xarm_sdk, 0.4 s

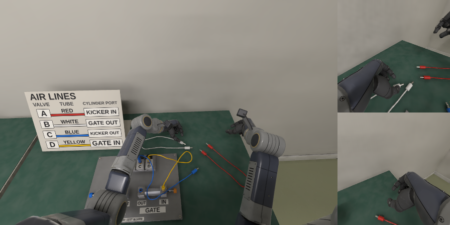R 502 -300 152, 44 37 -82, 64 -76 0, 14, tips 15 26 124, 15 67 126, 6 44 74, -10 40 66, -21 39 59. L 534 -82 51, -28 -49 -83, -87 49 0, 12, tips 15 -27 125, 15 -65 126, 6 -44 74, -10 -41 66, -21 -39 59. Base. Camera 113 -5 695, 68 -3 -74, -5 -100 0
right.set_servo_cartesian([501.8, -300.1, 151.9, -179.9, -35.3, 40.1])
right.set_gripper_position(125)
right.move_thumb(15.0, 26.4, 124.1)
right.move_index(15.2, 67.3, 125.5)
right.move_middle(6.3, 43.9, 74.4)
right.move_ring(-9.7, 40.2, 65.9)
right.move_little(-20.9, 39.4, 59.4)
left.set_servo_cartesian([533.8, -82.5, 51.0, 179.8, -34.2, -119.4])
left.set_gripper_position(106)
left.move_thumb(14.7, -27.4, 124.7)
left.move_index(15.0, -65.2, 125.6)
left.move_middle(6.3, -43.6, 74.1)
left.move_ring(-9.7, -40.5, 65.7)
left.move_little(-21.4, -39.2, 59.4)
base.move(0.0, 0.0, 0.0)

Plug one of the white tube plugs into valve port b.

right.set_servo_cartesian([501.3, -300.1, 151.7, -180.1, -35.2, 40.2])
right.set_gripper_position(127)
right.move_thumb(15.1, 26.3, 124.0)
right.move_index(15.1, 67.6, 125.5)
right.move_middle(6.1, 43.3, 73.8)
right.move_little(-20.7, 39.4, 59.5)
left.set_servo_cartesian([533.4, -83.1, 43.9, 180.2, -34.8, -119.6])
left.set_gripper_position(109)
left.move_thumb(14.5, -27.5, 124.7)
left.move_index(14.8, -65.5, 125.6)
left.move_middle(6.2, -43.5, 74.1)
left.move_ring(-9.7, -40.5, 65.8)
left.move_little(-21.3, -39.2, 59.5)
base.move(0.1, 0.2, 0.0)
